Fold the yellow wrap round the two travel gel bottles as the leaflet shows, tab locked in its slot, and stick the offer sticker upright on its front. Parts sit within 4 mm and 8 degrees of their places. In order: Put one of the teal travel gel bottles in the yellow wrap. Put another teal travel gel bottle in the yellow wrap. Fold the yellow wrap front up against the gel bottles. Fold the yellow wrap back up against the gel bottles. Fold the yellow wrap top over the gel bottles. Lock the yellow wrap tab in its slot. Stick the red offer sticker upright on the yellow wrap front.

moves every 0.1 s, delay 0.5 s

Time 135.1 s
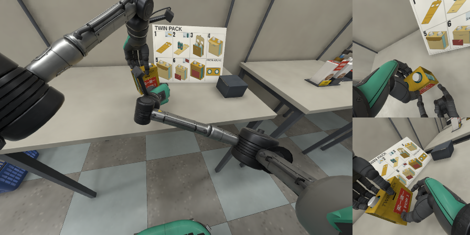C546 R477575365452535580586499552043t517506624i515585625m506543575r490541566l479540559e558576293 L467559372507599489552487416045t516485625i521425625m504425625r488426622l473430609e440531283 E488532

R495497504t500510500i500495500
R496503505t500503500
R499510503t501505498i501492498m500500499r500500499
R501516501t501512496i502486495m500500497r500500497l500500498
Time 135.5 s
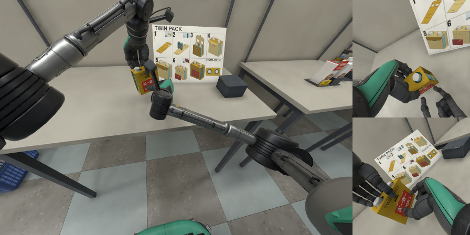C546 R478571364435536567572501570023t515519624i515570625m506543574r490541566l479540559e569575292 L467559372507599488552486416045t516485625i521425625m504425625r488426622l473430609e440531283 E488532

R501518500t501518494i503482493e503504497 Lt498480497i500512498
R499516497t501514496m500500497r500500497l501500497
R493509494t501510497m500500497r500500497
R488502491t499492503i498511504m500500499r500500499l501500500
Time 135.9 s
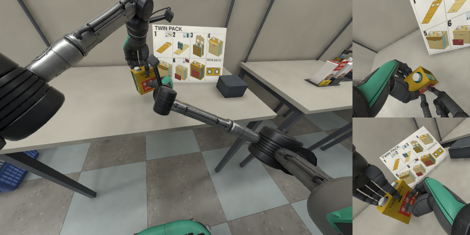C546 R476569365431537563568501573008t515529625i516560625m506543574r490541566l479540559e570574292 L467559372507599488553486416045t517484625i521424625m504425625r488426622l473430609e440531283 E488532

R489493492t499495502i498510503m500500504r500500504l500499503
R492486495t499497502i498510503m500499503
R495481498t500500501i499507502m500500502r500500502
R496481499m500500501r500500501l500500501e495492507
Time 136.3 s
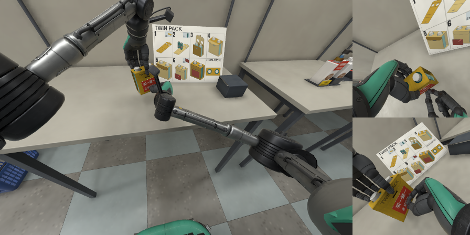C546 R476576365431536563568501573000t516538622i518548622m506543571r490541563l479540557e570576291 L467559372507599488553486416045t516485625i521425625m504426625r488426622l473430609e440531283 E488532

R493485497i499505501e493493506
R489492494e490497503
R487500492e489501500
R489508492i500501500e492504499
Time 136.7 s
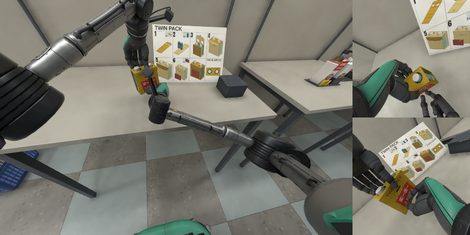C546 R472575362432537563568501573001t515533624i516557624m506543573r490540565l479539559e567576291 L467559372507599489553487416045t516485625i521425625m504426625r488426622l473430609e440531283 E488532

R494515496 Lt502480496i499511498m500509498
R500518499i500499500
R504517497
R506513493
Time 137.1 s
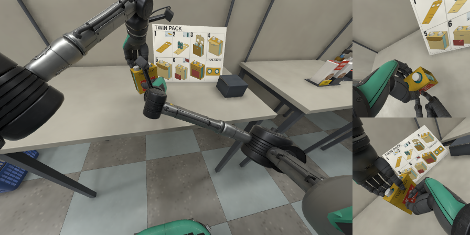C546 R469569361432537563568501573003t515534625i515562626m507543574r490540566l479539560e564574293 L467559372507599489553487416045t515485625i521425625m504425625r488425622l473430609e440531283 E488532

R508506488
R509501487i500499500
R506500491
hold
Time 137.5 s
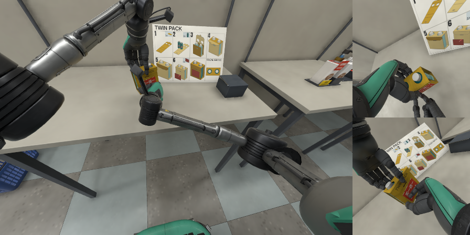C546 R467574359432536563568501573003t515534625i516561625m507543574r490540566l479539560e562577292 L467559372507599489552487416045t516485625i521425625m504425625r488425622l473430609e440531283 E488532

hold
R518492497e518494499
R536485495t500494500i499506500e535490496 Lt499480497
R547478502t500488500i499511500e543486494
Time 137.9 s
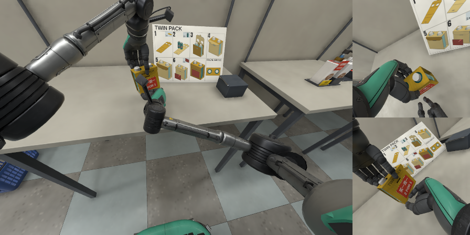C546 R470578355431537563568501573003t515534625i515561626m507543574r490540566l479539560e566579290 L467559372507599488552486416044t516485625i521425625m504426625r488426622l473430609e440531283 E488532

R548475511t500484500i499516500e541483493 L501500498500501500500
R546474518t500485500i500515500e539480493 L501504496500503501500
R543474522e535479493 L502509493500506502500
R542474524e531479492 L503513489500507503500
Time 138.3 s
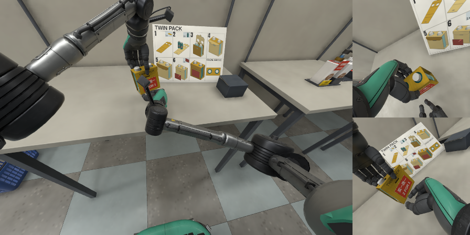C546 R473577354432537563568501573003t515534625i516560626m507543574r490540566l479539560e570578289 L467559372507599488552486416044t516485625i521425625m504426625r488426622l473430609e440531283 E488532

R540475523e527480491 L503513487500508504500
R533480518 L503514487500508504500
R523486512 L503514488500508503500
R512492507 L503513490499507502500
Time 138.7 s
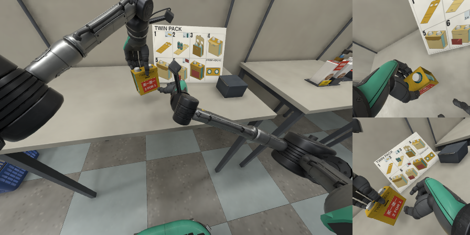C546 R492567357431536563568501573026t515519625i515576626m507543574r490540566l479539560e587572286 L467560371507599488551487415045t516485625i521425625m504426625r488426622l473430609e438532283 E488532

L502511493499506502500
L501508496
L501506498
L501505499
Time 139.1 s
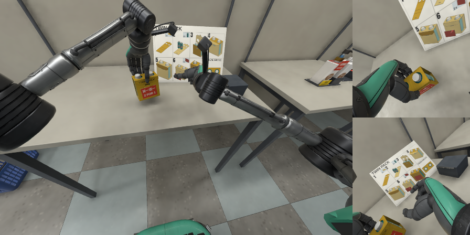C546 R509558367431536563568501573033t515514625i515580626m506543574r490540566l479539560e598564283 L468566366500599488542490410045t516485625i521425625m504426625r488426622l473430609e431538282 E488532

L500505499
hold
hold
hold
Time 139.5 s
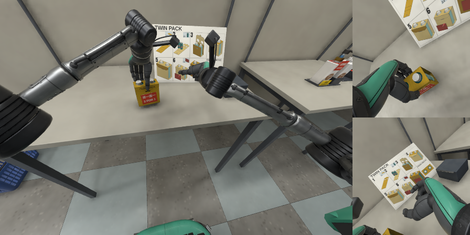C546 R512556369431537563568501573033t515514625i515580626m506543574r490540566l479539560e600562282 L469571363496599488534490407045t516485625i521425625m504426625r488426622l473430609e428542281 E488532

L500500500
L500501500
hold
L500500499t500484498i500508499m500506499
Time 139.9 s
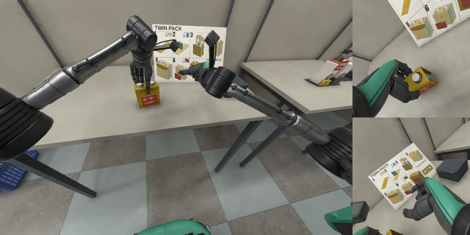C546 R512556369431537563568501573033t515514625i515580626m506543574r490540566l479539560e600562282 L469573363496599488534490407045t516485625i521425625m504426625r488426622l473430609e428544281 E488532

Lt500495500i500503500m500502500r500501500
Lt500501500i500499500m500499500r500499500l500499500
Lt500501500i500499500m500499500r500498500l500498500
Lt500502500i500498500m500498500r500497500l500497500
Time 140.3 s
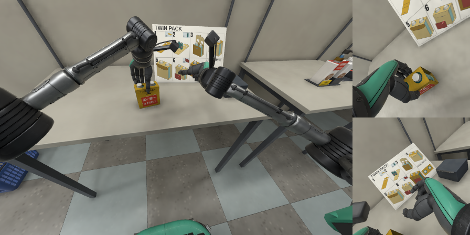C546 R512556369431536563568501573033t515514625i515580626m506543574r490540566l479539560e600562282 L469574363496599488534490407045t516485625i521425625m504426625r488426622l473430609e428544281 E488532

Lt500502500i500498500m500498500r500497500l500497500
Lt500505500i500494500m500494500r500493500l500493500
L500500500t500508500i500490500m500489500r500489500l500483500
Lt499510499i500487500m500487500r500486500l500483499
hold
Lr500495500l500495498
Lt500501500
hold
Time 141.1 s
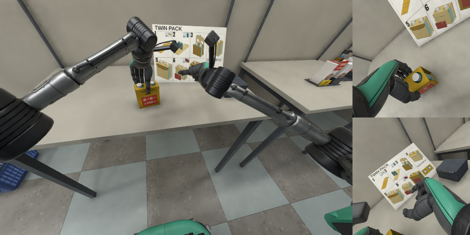C546 R512556369431537563568501573033t515514625i515580626m506543574r490540566l479539560e600562282 L469574363496599488534490407053t516489625i521421626m504422625r488421622l473425610e428544281 E488532

hold
L500498500
L500492500
L500484499
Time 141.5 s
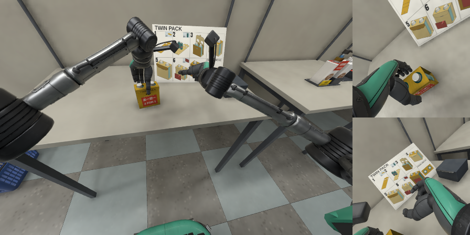C546 R512556369431536563568501573033t515514625i515580626m506543574r490540566l479539560e600562282 L469574363496599488534490407075t515498624i521408626m504409625r488408622l473409608e428544281 E488532

L500478499
L500475499
L500478500
L500483500
L500491500
hold
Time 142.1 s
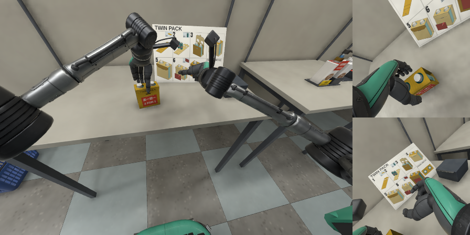C546 R512556369431537563568501573033t515514625i515580626m506543574r490540566l479539560e600562282 L469571363496599488535490407075t515498624i521408626m504409625r488407622l473409608e428542281 E488532

hold
hold
R515493502t500495500i500504500 L491486490t500506500i500494500m500494500r500494500l499493497
R530488504t500490500i500510500 L481472480t500511499i500492500m500488500r500489500l499491496e474488493
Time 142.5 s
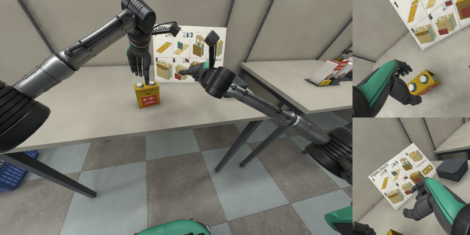C546 R512556369431536563568501573033t515514625i515580626m506543574r490540566l479539560e599562282 L469562363496599488534490407075t515498624i521408626m504409625r488407622l473409608e430538282 E488532

R538485504t500485500i500515500 L475463474t500513498i500488498m500486500e467480489
R538486503t500483500i500515500 L475463473t500508499r500492500l500493497e470482488
R532488504t500483498i500516498 L479470477i500495499l499494497
R523491504 L485480484l499493497
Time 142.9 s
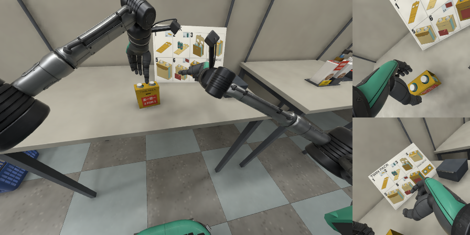C546 R512556369431537563568501573033t515514625i515580626m506543574r490540566l479539560e600562282 L469561363496599488534490407076t515499624i521408626m504408625r488407622l473409608e430538281 E488532

R513494503 L492489492
L497496497
hold
hold
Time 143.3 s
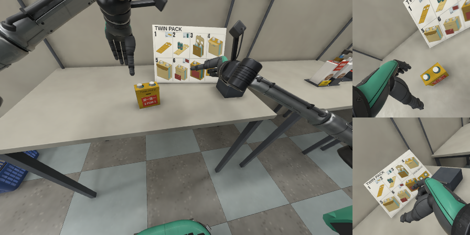C546 R528550371431536563568501573061t515495625i515598626m506543574r490540566l479539560e609556276 L459547353496599489535491407096t515512623i521395624m504394625r488395622l473401605e418532278 E488532

hold
hold
hold
hold
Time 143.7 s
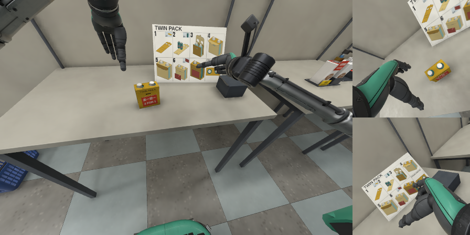C546 R532548372431536563568501573071t515488623i515604624m506543574r490540566l479539560e612553272 L456543349496599488534490407096t515512623i521394624m504394625r488393622l472397603e414530276 E488532

hold
hold
hold
hold
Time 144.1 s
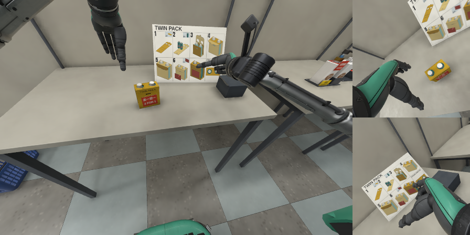C546 R532548372431536563568501573071t515488623i515604624m506543574r490540566l479539560e612553272 L456543349496599488534490407096t515512623i521394624m504394625r488393622l472397603e414530276 E488532

hold
hold
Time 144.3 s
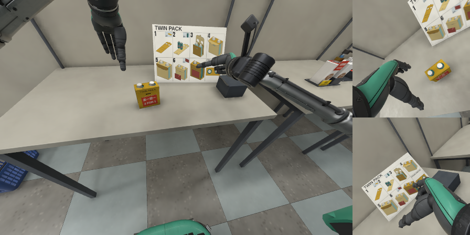C546 R532548372431536563568501573071t515488623i515604624m506543574r490540566l479539560e612553272 L456543350496599488534490407096t515512623i521394624m504394625r488393622l472397603e414530276 E488532

hold
hold
hold
hold
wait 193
done
